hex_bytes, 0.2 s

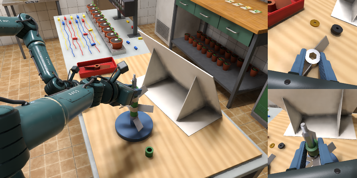R 3 452 550, 55 50 67, 78 0 -63, 25. L -184 627 752, 57 58 59, 72 0 -69, 29. Camera 656, 0 63 77, 100 0 0

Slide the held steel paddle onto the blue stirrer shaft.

7E6800810800800800FFB800800800800800800FFF
